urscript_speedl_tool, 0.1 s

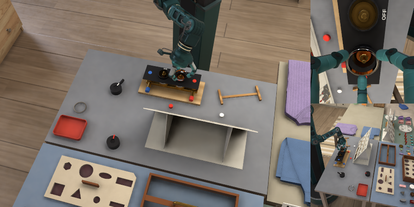R 72 1195 894, 0 100 0, 71 0 70, 55, tips 0 -35 152, 31 18 152, -32 18 152. Base. Camera 1321, -3 85 53, 100 3 0

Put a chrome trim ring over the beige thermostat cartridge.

speedl(in_tool([0.000, 0.001, 0.026, 0.00, 0.00, 0.00]), a=5)
rq_move(185)
set_thumb([0.000, 0.000, 0.000])
set_index([0.000, 0.000, 0.000])
set_middle([0.000, 0.000, 0.000])
set_base([0.000, 0.000, 0.00])
